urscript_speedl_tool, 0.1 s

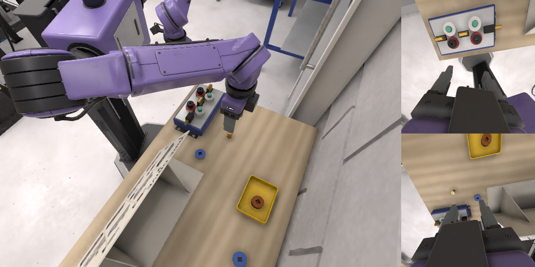R 83 488 339, 0 100 0, -48 0 -88, 51. L -86 538 587, -1 100 0, -76 0 -65, 70. Base. Camera 1549, -2 85 52, 100 2 0

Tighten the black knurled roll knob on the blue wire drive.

halt
